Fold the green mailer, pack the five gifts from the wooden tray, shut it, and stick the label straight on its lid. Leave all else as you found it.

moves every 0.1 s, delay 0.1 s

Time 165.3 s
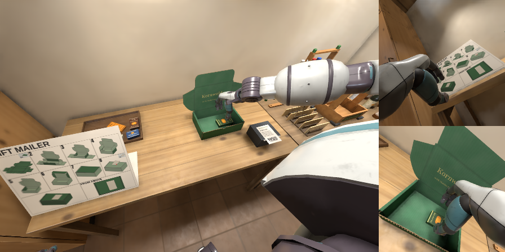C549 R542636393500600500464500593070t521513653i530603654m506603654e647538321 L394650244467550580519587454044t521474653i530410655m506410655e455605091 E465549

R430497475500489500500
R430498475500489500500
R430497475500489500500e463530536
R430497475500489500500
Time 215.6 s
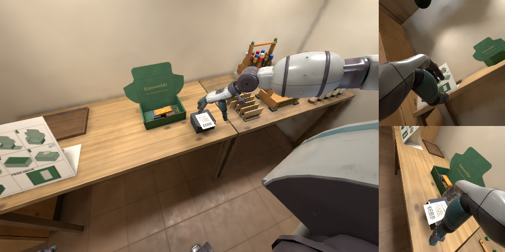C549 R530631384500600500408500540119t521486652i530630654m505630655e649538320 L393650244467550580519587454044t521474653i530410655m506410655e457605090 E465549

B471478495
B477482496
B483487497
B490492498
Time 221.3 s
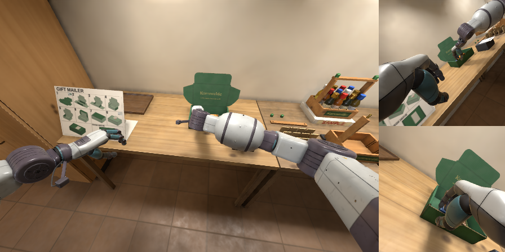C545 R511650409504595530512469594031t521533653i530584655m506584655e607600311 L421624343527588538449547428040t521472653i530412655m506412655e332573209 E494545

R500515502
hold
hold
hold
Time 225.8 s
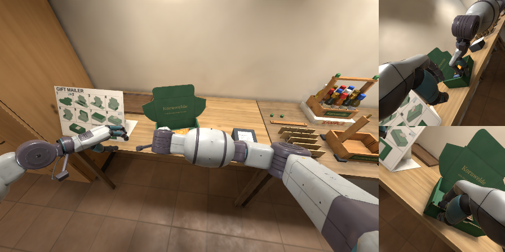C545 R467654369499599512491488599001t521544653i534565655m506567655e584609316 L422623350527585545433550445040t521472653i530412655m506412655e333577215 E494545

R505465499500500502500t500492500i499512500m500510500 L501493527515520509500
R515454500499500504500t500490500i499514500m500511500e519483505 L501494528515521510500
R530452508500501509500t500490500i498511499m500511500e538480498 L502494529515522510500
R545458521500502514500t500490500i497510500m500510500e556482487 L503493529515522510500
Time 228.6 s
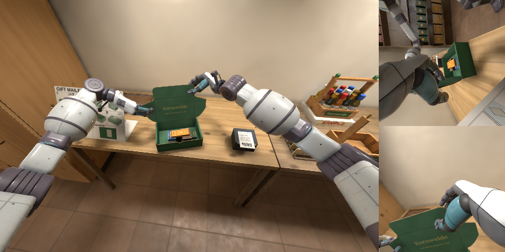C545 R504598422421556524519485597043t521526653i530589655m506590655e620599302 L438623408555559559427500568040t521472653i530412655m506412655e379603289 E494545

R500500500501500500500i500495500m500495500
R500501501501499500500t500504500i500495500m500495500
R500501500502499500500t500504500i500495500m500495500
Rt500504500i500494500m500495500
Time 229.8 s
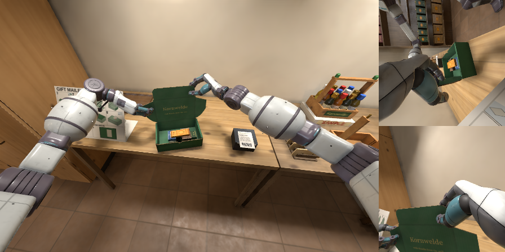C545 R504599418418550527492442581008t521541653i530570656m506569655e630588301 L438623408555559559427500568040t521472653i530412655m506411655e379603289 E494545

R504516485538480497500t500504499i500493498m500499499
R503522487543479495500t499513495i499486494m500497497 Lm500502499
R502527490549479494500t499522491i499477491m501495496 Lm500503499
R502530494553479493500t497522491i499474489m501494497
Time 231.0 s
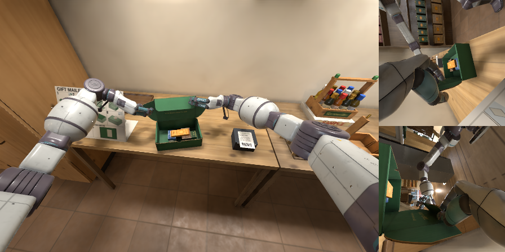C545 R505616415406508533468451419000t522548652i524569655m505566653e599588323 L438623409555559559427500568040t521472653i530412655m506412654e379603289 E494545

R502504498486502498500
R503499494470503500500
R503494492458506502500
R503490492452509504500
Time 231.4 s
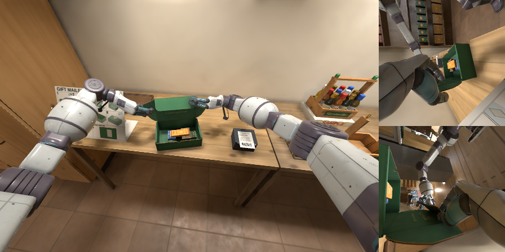C545 R505615413406515532467433434000t520547652i525568654m505566653e605590319 L438623408555559559427500568040t521472653i530412655m506412654e379603289 E494545

R503487494451511505500e545499473
R503486495452512505500i504480492m502489494e544494473
R502487498457513504500e538492476
R501489499464512503500
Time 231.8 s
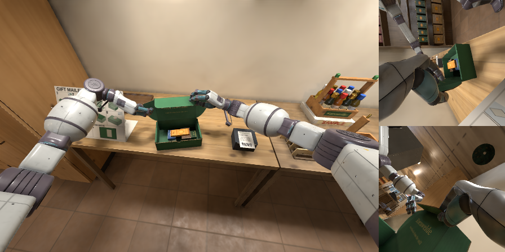C545 R505610411409529530467406494000t520546652i528566654m506565653e621588309 L438623408555559559427500568040t521472653i530412655m506412654e379603289 E494545

R501494499478508502500t499521492i500484493
R501499499491504501500
hold
hold
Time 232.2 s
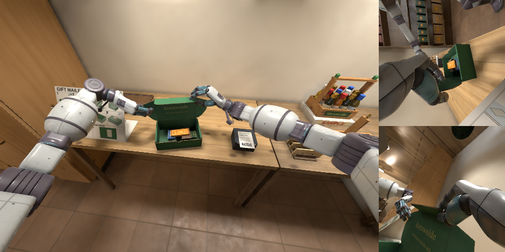C545 R505608411411535529471407522000t521546652i529565654m506564653e626587306 L438623409555559559427500568040t521472653i530412655m506412654e379603289 E494545

R500502501t499512496i500492497m500495497 L500500501
R502501500t500501500i500499500m500499500 L500500501
R512497497t500499500i500501500m500501500 L500500502500501500500
R523493494500500499500
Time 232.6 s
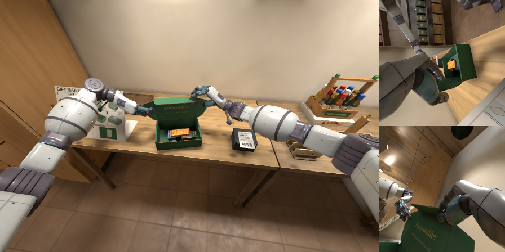C545 R506608411411535530471407522001t521544653i529566655m506565653e626587305 L438623409555559559427500568040t521472653i530412655m506412654e379603289 E494545

R532490492505498496500t500500499i500500499m500501499 L501500501500501500500
R533492492511495493500t500500499i500500499 L501500500
R527497496519490488500t500497499i500504499m500505500 L500500501500501500500
R519504499525487483500t500493500i500513500m500511501
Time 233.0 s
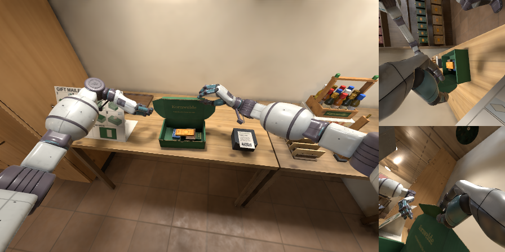C545 R519605407413539530461408506007t521541652i529569654m506567652e633580302 L438623409556559558428500570040t521472653i530412655m506412654e380602290 E494545

R515506502529485481500t500488501i501516500m500514502 L499501502
R515508502529485480500t500486501i501519500m500515502
R515507502529485480500i502517499m500512501e492474517 L500500501500501500500
R516506501529485480500t500496500i502512499 L500499501
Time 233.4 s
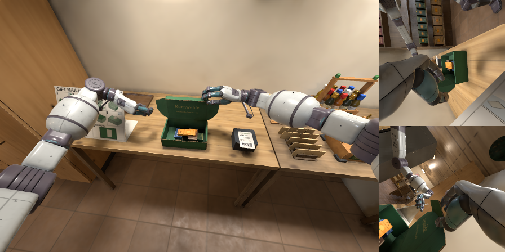C545 R525608408419549531442428462041t522527653i530592654m506585654e631571308 L438623410557559558429500570040t521472653i530412655m506412654e381602291 E494545

R515506501529485480500 L500499501500501500500
R515508502529485479500i501500500 L500501501
R512510504529485479500t499506500i499500501m500498500 L500501501500501500500
R507513508528486480500t500507499i499496501 L500501501
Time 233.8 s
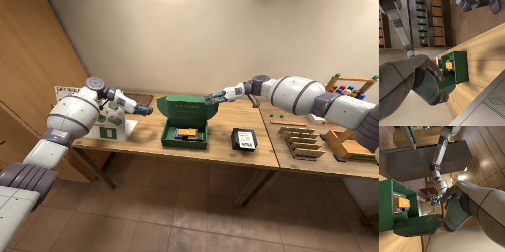C545 R532611409426556537439467428044t522529653i531598654m506589655e630563312 L438623410557559557430500571040t521472653i530412655m506412654e381602292 E494545

R492521517524488483500t500506499i499496500 L500500501
R478528526518491487500t500504499i500495500m500498499 L500501502
R470529526510495492500i500496500 L500501503500501500500
R473524521504498495500t500502500i500497500m500499500
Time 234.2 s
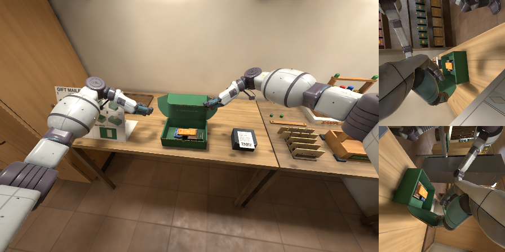C545 R526620417431558543446498416032t522536652i530593654m506586653e619562320 L438623411558559557430500572040t521472653i530412655m506412654e382601293 E494545

R484514511t500502500i500497500e482501511
Rt499491502i500497501m500503501e494498505
Rt499487502m500503501
Rt499486501
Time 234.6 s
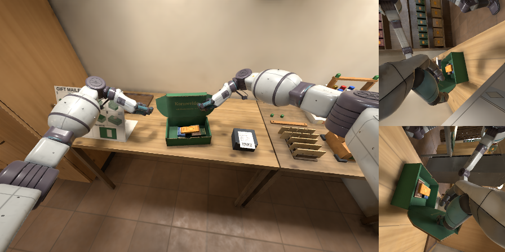C545 R522623420432559543447500415034t522534653i530590655m506587654e615562323 L438622411558559556430500572040t521472653i530412655m506412654e382601293 E494545

Rt500491501
hold
hold
R499502501 L500502501
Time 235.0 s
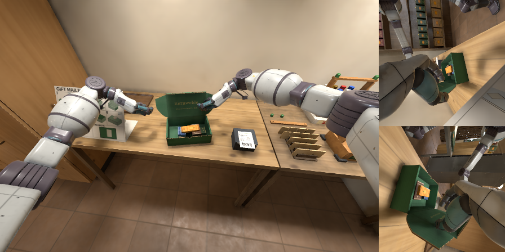C545 R522623420432559543446500416044t521524654i530589655m506588655e615562322 L438622410558559556430500572040t521472653i530412655m506412654e382601293 E494545

Rt500499500 L500502501
hold
Rt501500500
Rt500501500
hold
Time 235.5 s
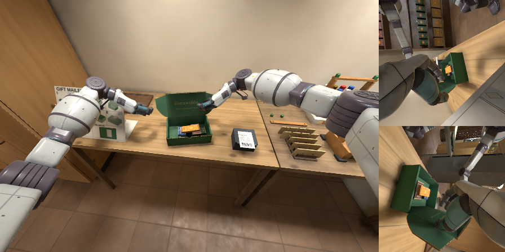C545 R522623420432559544446500416043t521525654i530589655m506588655e615562323 L438623411558559556430500572040t521472653i530412655m506412654e382601293 E494545

R505499498t500499500i500502500m500502500 L502499501500499500500t500503500i500498500m500498501
R518497493 L507496502499497500500m500498501
R532494492 L512493503499495500500m500498500
R543491496 L518491504500493501500
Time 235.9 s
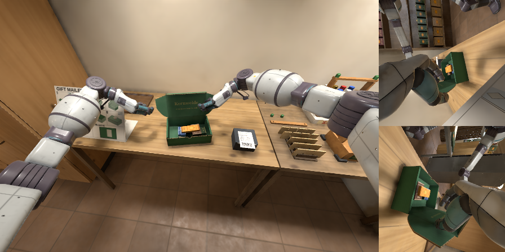C545 R526623418432559544446500416045t521525654i530590655m506590655e620561319 L440622411557559557429501570044t521474653i530410655m506410655e383601292 E494545

R546489501499500500500 L521491506500492501500
R547489505499501499500t500501500e513491492 L522493508499492501500e502501500
R539491509e506491497 L520496510499493500500
R523493516 L516501511500495500500
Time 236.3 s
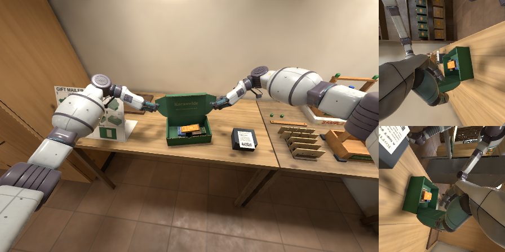C545 R545618418433560544445500416045t521525654i530591655m506590655e625558316 L448619414549561563421500562045t521475653i530410655m506409655e383602293 E494545

R502499520 L512506510
R483506519 L508509511
R472513515 L507509510
R471517514 L506509509
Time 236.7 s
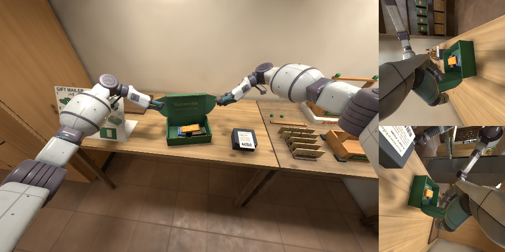C545 R545619425433560543446500416045t521525654i530591655m506590655e616560322 L453621419547560564420500559045t521475653i530410655m506409655e388603296 E494545

R479515511 L505505506
R489509506 L503502503
R497503501
L500500500500499500500
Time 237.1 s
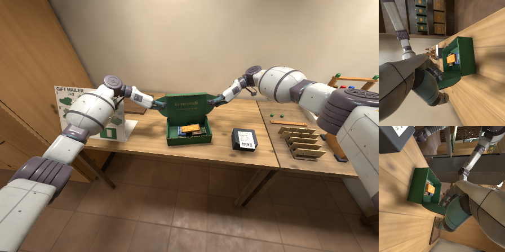C545 R537624429433560543446500416045t521525654i530591655m506590655e610563325 L454623421548560564420500560045t521475653i530410655m506409654e390603297 E494545

hold
hold
hold
hold
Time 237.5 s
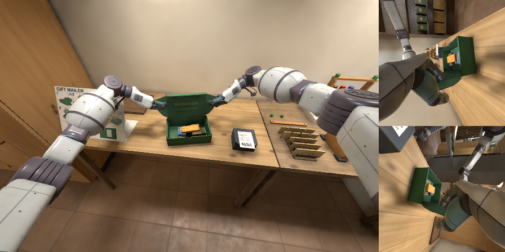C545 R538624429433560544445500416045t521525654i530591655m506590655e611563325 L454623421547560564419500559045t521475653i530410655m506409655e389603297 E494545

hold
R501499500 L500499499m500501500
hold
hold
hold
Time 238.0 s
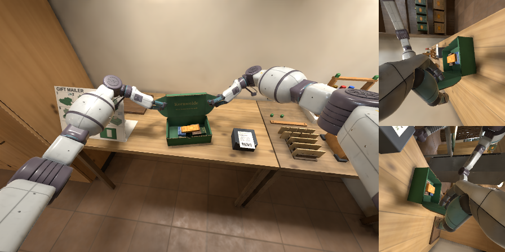C545 R538624429433560544445500416045t521525654i530591655m506590655e611562325 L454623421547560564419500559045t521475653i530410655m506409655e389603297 E494545

Rt500502500i500497500m500498500 L500500501t500498500i500503500m500501500
R499500500t500506500i500494500m500494500 L499500501t500494500i500506500m500505500
Ri500494500 Li500507500m500501500
R499500499t500505500i500493500m500494500 Lt500495500i500507500
Rt500505500i500493500m500494500 L500500500t500495500i500507500m500498500
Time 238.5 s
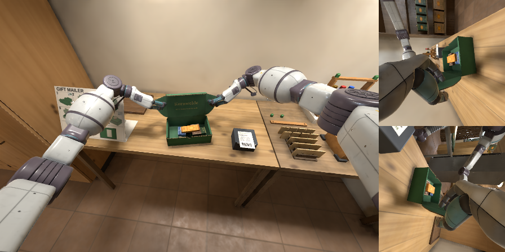C545 R537624429433560544445500416032t521531654i530584655m506584655e611562325 L454623421547560564419500559034t521469653i530417655m506411655e389603297 E494545

Rt500505500i500493500m500494500 L500500499t500496500i500507500m500499500
R500500499t500505500i500493500m500494500 Lt500496500i500507500
R500500498500501500500t500505500i500493500m500494500 L500500498t500496500i500507500
R500500495500504500500t500505499i500493499m500500499 L502500496500498500500t500495500i500507500
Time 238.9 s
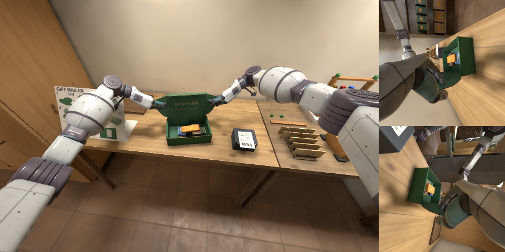C545 R537623428433560544445500416019t522537654i530574655m506577656e612562325 L454623420547560564419500559025t521464653i530426655m506410655e389603296 E494545

R499501491500508500500t500500499i500493500 L503500492501497500500t500495500i500507499
R497500486500512501500t500499500i500494500m500501499 L506500487501495499500t500501500
R495500482501515501500i500494500 L508500484501493499500t501490497i500507497m500504499
R491499479501519501500t501510498i500494497m500497499 L511500484501489499500t502479493i500512495m500507498
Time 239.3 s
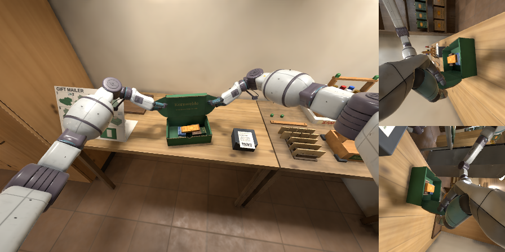C545 R537624424441560554433500426017t521536654i530566655m506579654e624562317 L456623416543560568415500553020t521462653i530433654m506411654e385607290 E494545

R487498478501523502500t502522493i499490494m500494498e539491470 L515499484502485500500t503471489i499515493m500509497
R483498478501525502500t503530490i499486493m500491497 L518499483502481499500t502476491
R480499478502527501500t502523492 L522499484503478499500t502480493i499514494m500504499e487514473
R478500481504527502500i499487494 L523500487504476499500i500515494e492515476
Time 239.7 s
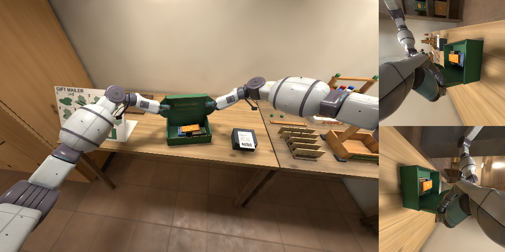C545 R532624417462558572412501453001t522546651i530563653m506570652e637557306 L461623410524558577405499530005t522453651i529435653m506420652e380613280 E494545

R478501484505525502500t501520493i499484493m500497499 L523501490506476499500i500516493m500502500e497514480
R479502489505520502500 L520502494506480499500t501481493i500518493m500502500e503515486
R482500493504516502500t502521493i501483493m500498500 L517501497505484499500e510516491
R486502496503514501500t501521493i501481492m501498500 L514502498504486499500
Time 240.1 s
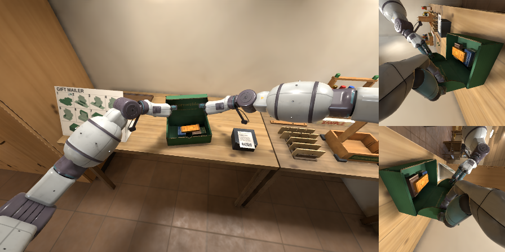C545 R526624413482553583402500479000t522546651i527564653m506567651e638546307 L467623408503553585400499504003t524452651i532435654m506422652e380617275 E494545

R488501497503513500500e473460522 L513502499503487500500
R492502498502510499500e479474516 L510502500502490501500
Rt497523491i493484492
hold
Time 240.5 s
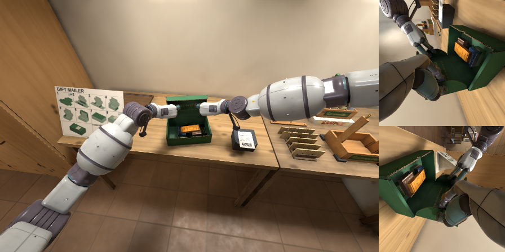C545 R523624413496549587400499496000t525544653i536562654m507566651e630532314 L471624408490550586401500488004t525453651i533435654m506422652e388625273 E494545

hold
Rt502522492i501482492
Li496518491m500501500
hold
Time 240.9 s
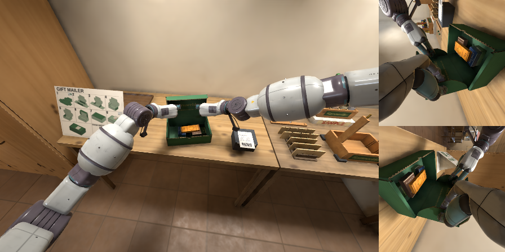C545 R523625412496550586400500496000t520545652i525563654m507566651e629531315 L471623408489550586401500488003t524453651i533435654m506423652e388626272 E494545

hold
R499500498501499500500 L502503497501501500500
R499502494503499500500 L502505493502501500500
R499507488506499500500 L503509488505500501500
R499511484510500500500e513533490 L503513484509500502500
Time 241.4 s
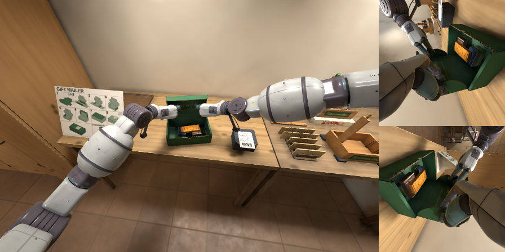C545 R523625411496549587400499496000t520545652i525563654m507566651e630533314 L471624407490549587401501488003t524453651i532435654m506423651e388627270 E494545

R500517481513500500500e517542486 L504519481513500502500
R501520480515499500500t502522492i503481491e514544486 L503522480514501503500
R501520484516499501500e509540489 L502522483515501503500
R501518488515499501500 L501519488514502503500
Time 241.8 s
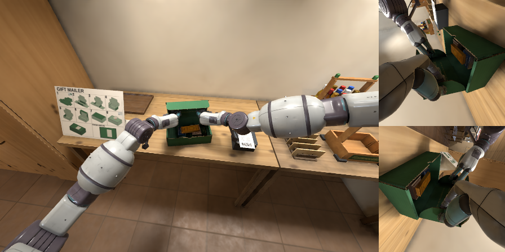C545 R524630404496532595400500496000t521545652i530563654m507566651e636550308 L471629399489531594401500488003t524453651i532435654m506423651e388636255 E494545

R501519491514499500500i497483492 L500518491513504502500
R501517494513499500500 L499516493513506502500
R502516495512499500500 L497516494512510501500
R503514497510499500500 L494514496510514501500
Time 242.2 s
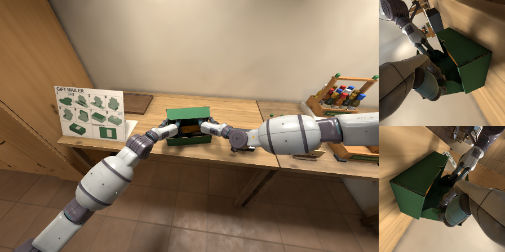C545 R525635400496513599400499496000t521545652i531563654m507566651e637561306 L471634395494512599400501494003t523453651i532435654m506423651e382634249 E494545

R502509499507499499500 L492510498
R500506500 L495506501501505501500
hold
Li497519491
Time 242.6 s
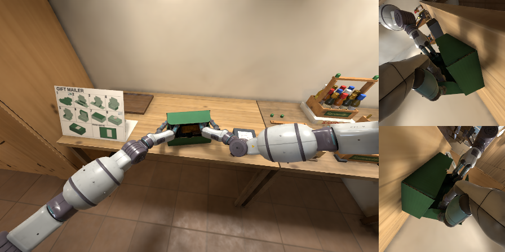C545 R526637399495505600400500495000t520545652i531563654m507566651e637564305 L470636394505505600400501505003t523452651i532435654m506423651e371624252 E494545

hold
L500503501
hold
Rt502522492i498482491
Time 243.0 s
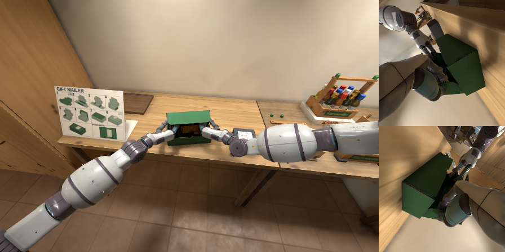C545 R526637399495505600400500495000t521545652i531563654m507566651e637564305 L470636394505505600400501505003t524454652i539438653m506423651e371624253 E494545

Lt501479492
Lt500490497i493509497
Lt501500500i501500500
Lt501500500i501499500m500499500
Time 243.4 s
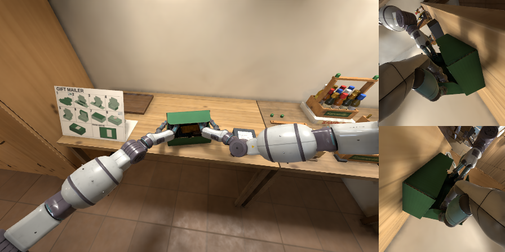C545 R526637399495505600400500495000t518545652i525563654m507566651e637564305 L470636394506505600400501505004t523455652i536437654m506423651e371624252 E494545

Lt501500500i503499499
Lt501499499m500498500
Lt501501500i500497500m500497501
Lt500506500i498488501m500492502
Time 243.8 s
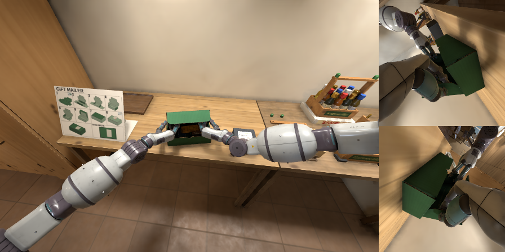C545 R526637399495505600400500495000t518545652i526563654m507566651e637564305 L470636394505505600400500505008t523458652i539436653m506422652e371624253 E494545

Rt505521492i503481491 Lt499512501i495482501m500488502
Lt499516501i495482501m500486502
Lt499513500i495484500m500487501
Lt499509500i497488500m500489500
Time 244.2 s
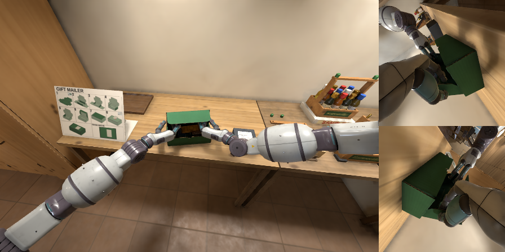C545 R526637399495505600400500495000t520545652i531563654m507566651e637564305 L470637394505505600400500505040t522472653i534416654m506407654e371624253 E494545

Lt500504500i497493500m500494500
Rt502521492i498483492 Lm500499500
hold
Lm500502500
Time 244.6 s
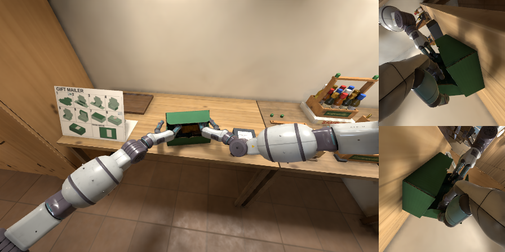C545 R526637399495505600400500495000t521545652i534562654m507566651e637564305 L470637394505506600400500505054t521478653i531407654m506400654e371624253 E494545

Lm500503500
L499500492m500503500
L499500479m500503500
L497501467500499499500m500503500
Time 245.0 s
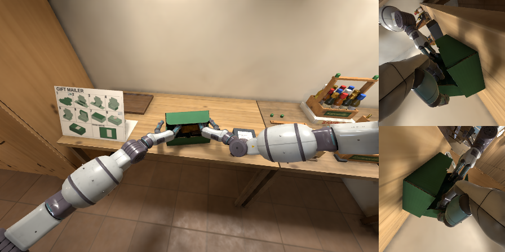C545 R526637399495504600400499495000t522545652i535561654m507566651e637564305 L470637392505506600400500505052t522478653i530407654m506403654e370625249 E494545

R499502501499500499500t502522492 L494500463499498498500
L485496468494493494500
L472488478489486488500e522530449
L465484485484481483500e541539450
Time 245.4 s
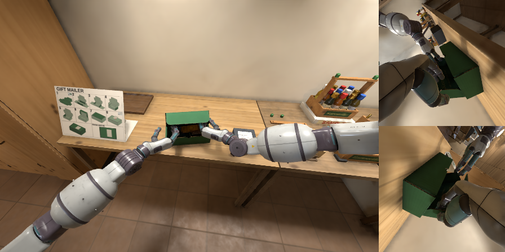C545 R526637399495505600400499495000t522545652i535562654m507566651e637564305 L465636378500511599400506499051t522478653i530407654m506406654e373633232 E494545

L466479491481477481500e562547460
Rt503522492i493483491 L476478495479475480500e578549480
L490474502479474479500e579540508
L502470509479474479500e568526535
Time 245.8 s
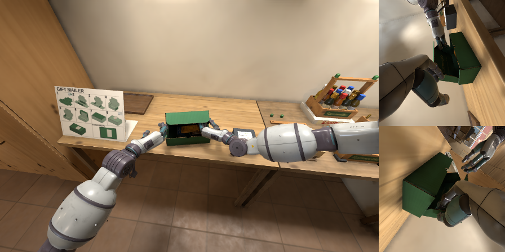C545 R526637400495505600400499495000t522545652i535561654m507566651e637564305 L454630375481536591407524471051t522478653i530407654m506406654e390646222 E494545

L509468513479474479500e562515555
L512467514479474479500e560506566
Rt504523492i493482491 L514468514478474478500e546494574
L515467515478474478500e526479581
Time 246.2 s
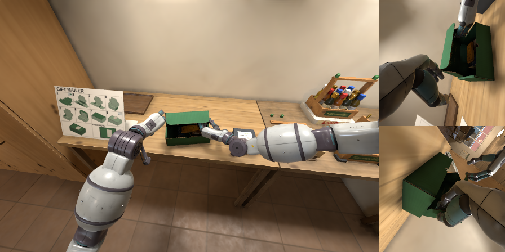C545 R526637399495505600400499495000t522545652i535561653m507566651e637564305 L455618378468571563437533430051t522478653i530407654m506406654e419652247 E494545

L515468516478475479500e512468583
L521472518479476480500e509462580
L535480522480477481500e513459575
L548489525482479482500e515458567
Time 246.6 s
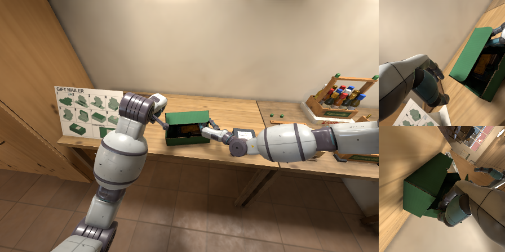C545 R526637400495505600400500495000t521545652i532562654m507566651e637564305 L461609382475591532469524408051t522478653i530407654m506406654e422642271 E494545

L557496527485483485500e511457558
Rt507522492 L558503528487486487500e506457550
L557507527489487489500e504457544
L548513522491489490500e500463534
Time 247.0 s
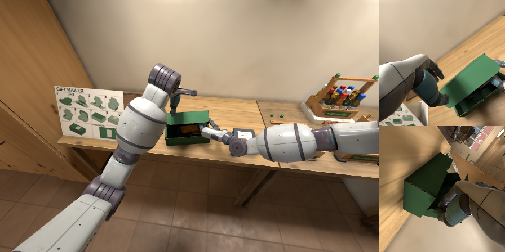C545 R526637399495505600400500495000t521546652i532563654m507566651e636564305 L486607392492600503500503400051t522478653i530407654m506406654e427620300 E494545

L530520513495494493500e489475518
L513527506498498496500e479487505
L502528501e475494498
L500523499501500498500e480497497
